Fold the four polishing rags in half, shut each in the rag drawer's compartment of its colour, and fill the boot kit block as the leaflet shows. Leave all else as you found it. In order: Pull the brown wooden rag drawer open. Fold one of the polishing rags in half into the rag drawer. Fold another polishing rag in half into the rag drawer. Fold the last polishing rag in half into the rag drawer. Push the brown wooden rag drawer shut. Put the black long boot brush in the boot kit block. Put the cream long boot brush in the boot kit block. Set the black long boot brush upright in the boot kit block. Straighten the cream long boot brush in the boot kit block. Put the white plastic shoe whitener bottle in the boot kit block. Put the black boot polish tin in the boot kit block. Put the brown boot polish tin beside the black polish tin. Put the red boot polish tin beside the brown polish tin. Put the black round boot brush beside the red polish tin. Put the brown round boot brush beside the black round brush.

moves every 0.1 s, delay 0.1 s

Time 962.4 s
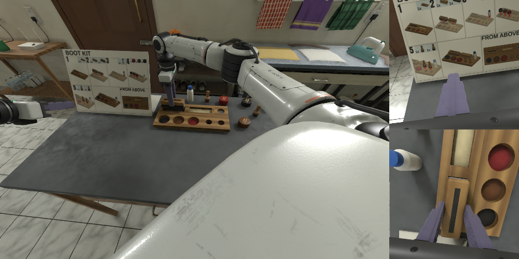C548 R474606390500600500488500401039e531537340 L378583360509554584599500489000e393554232 E460549

R500504500
R500504499
R500504499
R500504500
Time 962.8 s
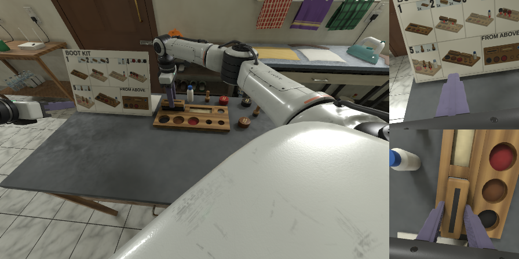C548 R474608389500600500488500401039e531538340 L378582360509554584599500489000e393554232 E460549

R500504501
R500504500
R500503500
R500503500e500498500
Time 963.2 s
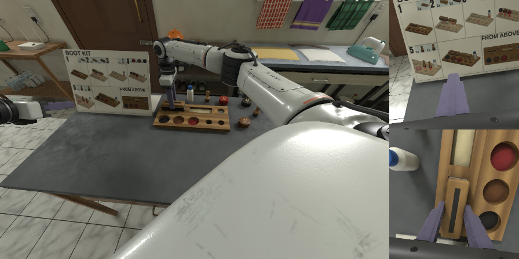C548 R474610389500600500488500401039e531539340 L378582360509554584599500489000e393554232 E460549

R500504500
R500504500
R500505500
R500504500
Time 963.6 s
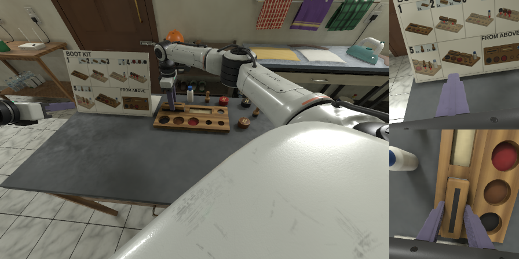C548 R474612389500600500488500401039e531540340 L378583360509554584599500489000e393555232 E460549

R500504500
R500504500
R500505500
R500500500
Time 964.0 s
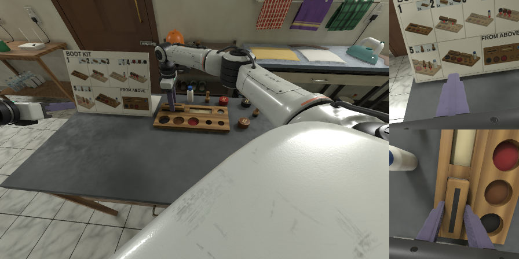C548 R474613390500600500488500401039e530540340 L378583360509554584599500489000e393555232 E460549

hold
hold
hold
hold
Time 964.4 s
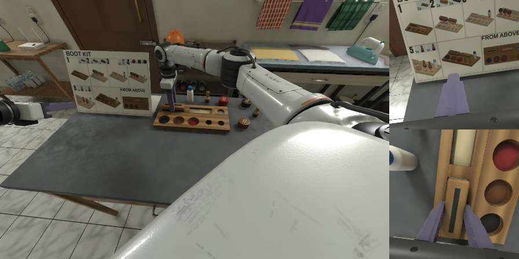C548 R474613389500600500488500401039e531540340 L378583360509554584599500489000e393555232 E460549

hold
R500500500500500500515
hold
hold
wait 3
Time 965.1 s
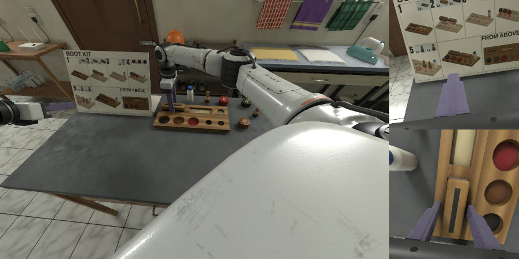C548 R474613389500600500488500401054e531540340 L378583360509554584599500489000e393555232 E460549

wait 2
R501496500
R501490500500500500505
R503483500
R507478499
R515477497500500501500
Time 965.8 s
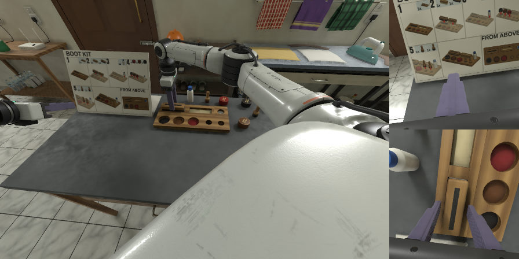C548 R475608389500600500488500401054e534537340 L378583360509554584599500489000e393555232 E460549

R521479496500500501504
R525481496
R526482496
R525483496
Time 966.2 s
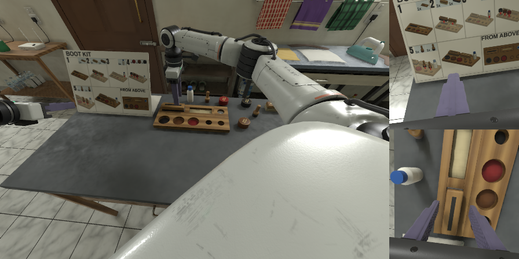C548 R485599387499600501488501401061e548534342 L378583360509554584599500489000e393555232 E460549

R522484496499500499503
R517488497
R510493498
R505497499
